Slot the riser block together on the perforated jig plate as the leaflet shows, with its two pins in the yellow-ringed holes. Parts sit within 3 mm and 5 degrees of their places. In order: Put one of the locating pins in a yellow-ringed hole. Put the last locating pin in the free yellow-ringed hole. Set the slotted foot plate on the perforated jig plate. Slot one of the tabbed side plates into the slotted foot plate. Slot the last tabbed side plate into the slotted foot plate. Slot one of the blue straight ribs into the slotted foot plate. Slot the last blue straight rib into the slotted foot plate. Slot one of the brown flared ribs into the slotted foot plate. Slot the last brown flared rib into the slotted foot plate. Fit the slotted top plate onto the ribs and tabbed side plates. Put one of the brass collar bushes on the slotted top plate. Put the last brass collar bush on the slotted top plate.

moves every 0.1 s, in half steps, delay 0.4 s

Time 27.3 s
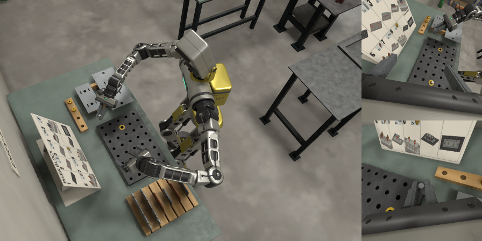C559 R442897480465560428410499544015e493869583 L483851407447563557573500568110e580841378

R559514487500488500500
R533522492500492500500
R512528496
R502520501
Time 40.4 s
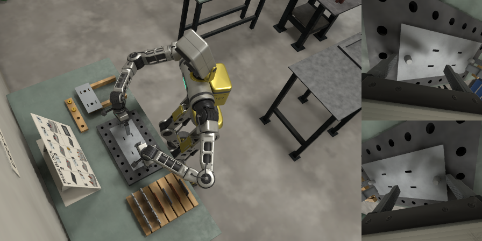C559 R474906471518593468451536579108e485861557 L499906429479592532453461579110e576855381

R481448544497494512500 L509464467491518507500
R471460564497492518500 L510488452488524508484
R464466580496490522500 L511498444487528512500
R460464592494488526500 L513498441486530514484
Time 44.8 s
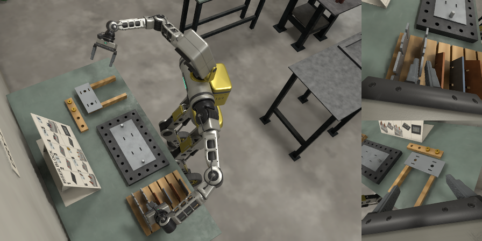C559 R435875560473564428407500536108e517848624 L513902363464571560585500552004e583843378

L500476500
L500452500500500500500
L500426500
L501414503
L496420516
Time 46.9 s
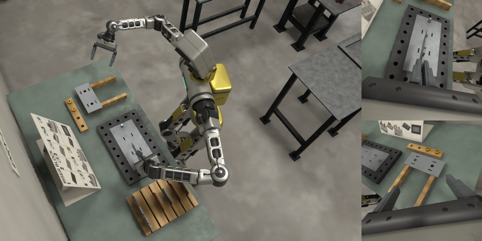C559 R435875560473564428407500536108e517848624 L498883421469571563585491552005e587836378

L480514583
L486518563503500499500
L490522541
L495526519501500498500
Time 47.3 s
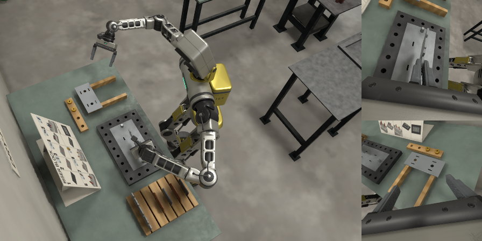C559 R435875560473564428407500536108e517848624 L492886442471571564585488551005e576846379

L500528506
L502518501
hold
hold
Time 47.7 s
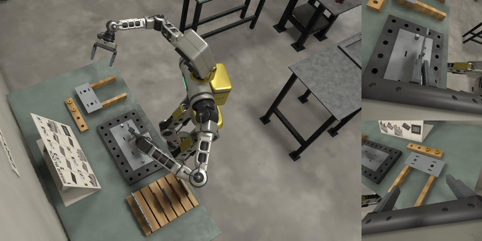C559 R435875561473564428407500536108e517848624 L489891454472571565585487551005e567855381

hold
L501500498502500501500
L499504497
L498506499
L500506500
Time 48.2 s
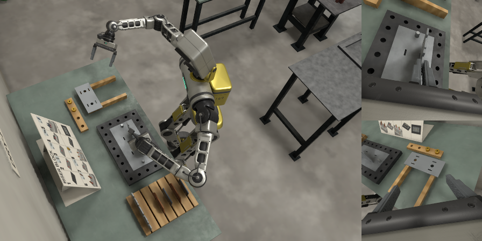C559 R435875560473564428407500536108e517848624 L489895454472571565585486551005e566856382

L498504499
L497502497
L501500498497500507500
L504500501492500514500
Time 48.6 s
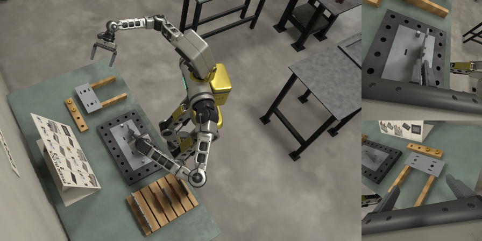C559 R435875560473564428407500536108e517848624 L489896454472570565585486551005e566857382

L507502503491500518500
L507502503492500516500
L506500502496500511500
hold
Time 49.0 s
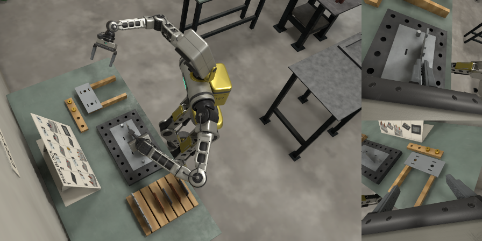C559 R435875561473564428407500536108e517848624 L489897454470571564585489552005e567857382

hold
hold
L501498498500500500500
hold
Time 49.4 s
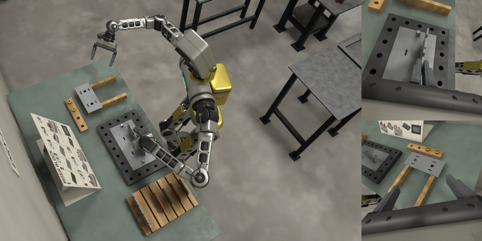C559 R435875561473564428407500536108e517848624 L490897455464571560585500552005e570856381

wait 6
L500500500500500500514
L500500500500500500512
hold
hold
L503496499
L505478493
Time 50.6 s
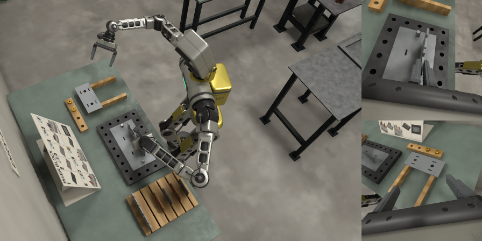C559 R435875560473564428407500536108e517848624 L490897455464571560585499552018e570856381

L508458484
L512450470
L512456458500500500504
L512474438
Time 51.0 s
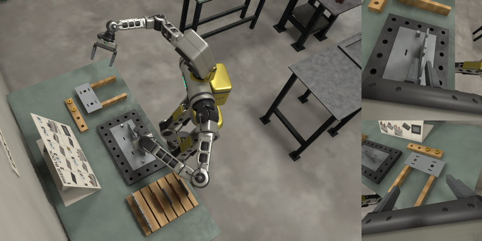C559 R435875560473564428407500536108e517848624 L490896455464571560585499552017e570855381

L510490420500500500503
L511498406
L514500398500500500503
L515502396
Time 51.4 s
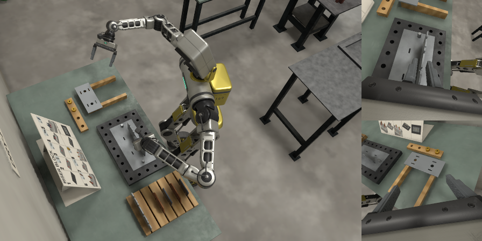C559 R435875561473564428407500536108e517848624 L493887447463571560585500552021e575849379

L514502394
L514504394
L514506394500502500503
L514506394
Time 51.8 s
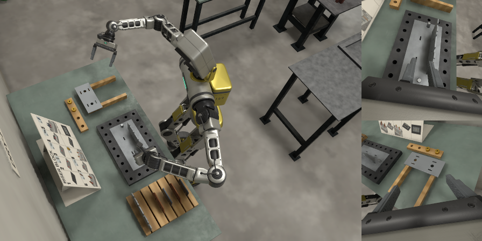C559 R435875561473564428407500536108e517848624 L496886426463571560585500553027e585839378

L514508394
L513508396
L513510396
L513510396498500499500
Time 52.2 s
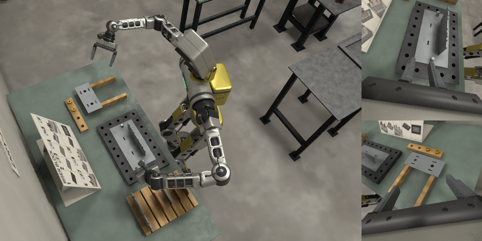C559 R435875561473564428407500536108e517848624 L499887403463571561585500552030e589834379

L514510394
L513510396
L510510403498500499500
L508510426
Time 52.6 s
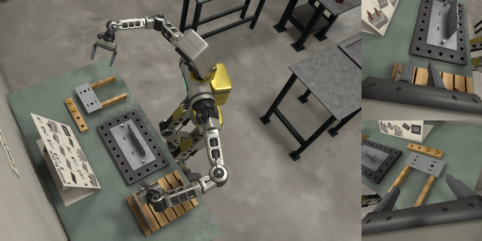C559 R435875561473564428407500536108e517848624 L502889380463571561586500552030e587837378

L505506450
L501504475
hold
hold
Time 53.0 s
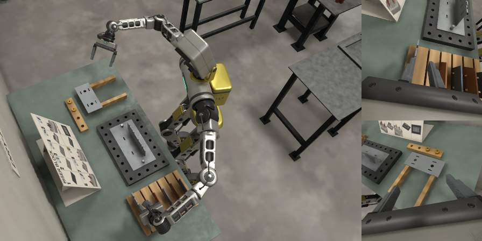C559 R435875560473564428407500536108e517848624 L505890358463571560585500552030e576846379

L497502501500500500495
L493516506
L487532510500500500497
L486538509
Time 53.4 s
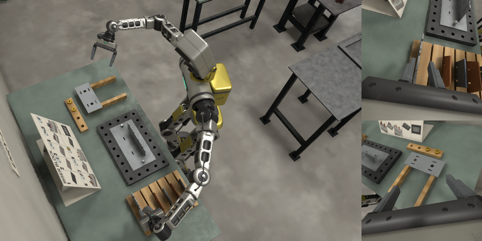C559 R435875561473564428407500536108e517848624 L506891354463571560586500552030e567848380

L487536510
L490532509
L493528508
L496516505
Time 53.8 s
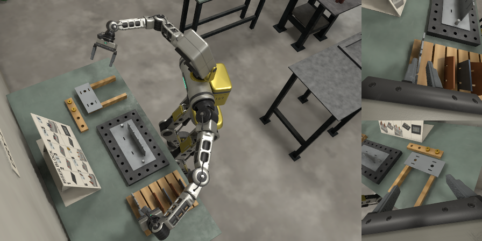C559 R435875561473564428407500536108e517848624 L504896355464571560586500552022e567849380

hold
L500500500
L501500498500500500478
hold
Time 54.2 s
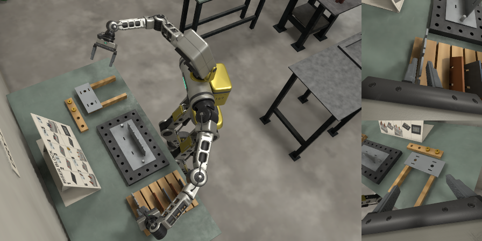C559 R435875561473564428407500536108e517848624 L502902357463571560586500552022e565852381

hold
hold
hold
hold
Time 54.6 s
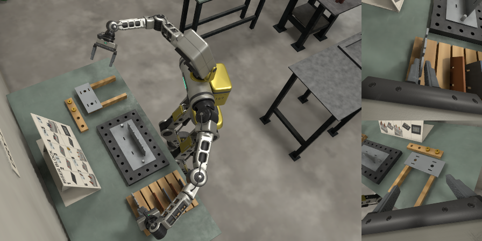C559 R435875560473564428407500536108e517848624 L502902357463571560586500552004e565852381

L499478502
L499452502
L500426500
L501414503
L496420516500498500500
L491434533
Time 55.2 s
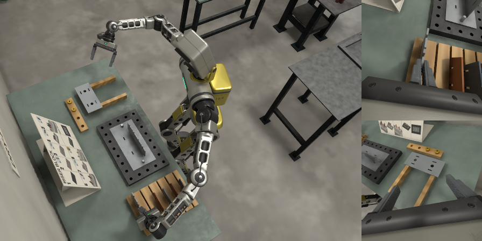C559 R435875560473564428407500536108e517848624 L502900357464571560586500552005e565852381

L487460555503500499500
L481482574
L477496590503500497500
L476496598503500497500
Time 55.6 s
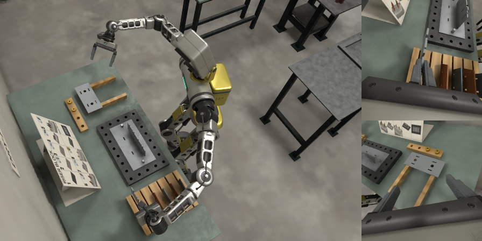C559 R435875560473564428407500536108e517848624 L501884359464572560585500552005e570846379

L476498600503502497500
L476498600503500497500e505490498
L474502599503500497500
L474502599503500497500
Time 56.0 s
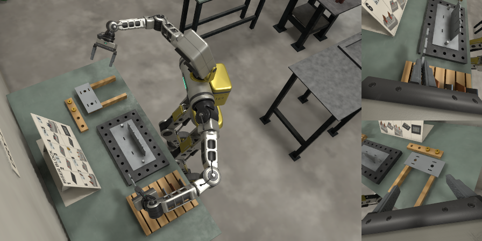C559 R435875560473564428407500536108e517848624 L497881376465572561585497552005e579843378

L474506599503500497500
L475508597503500497500
L475510597503500497500
L475510597503500497500
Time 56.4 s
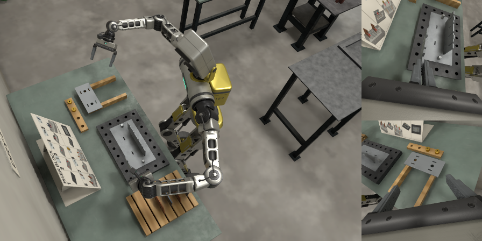C559 R435875560473564428407500536108e517848624 L491881398467571562585494552005e581841378

L475512597503500497500
L475514597503500497500
L477514592
L480512583503502499500
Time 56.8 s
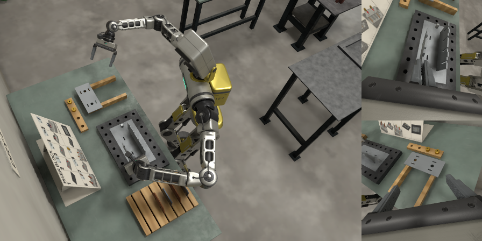C559 R435875560473564428407500536108e517848624 L486884420469571563585490552005e575846379

L486516563503500497500
L490522541
L495526519
L500528506e497504503
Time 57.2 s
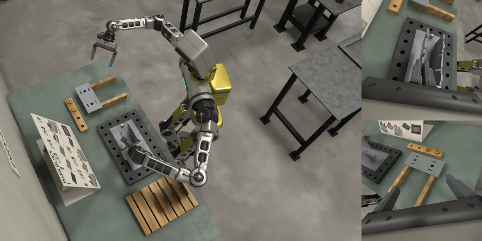C559 R435875560473564428407500536108e517848624 L480887440471571564585488552005e566853381

L501518498
hold
hold
hold
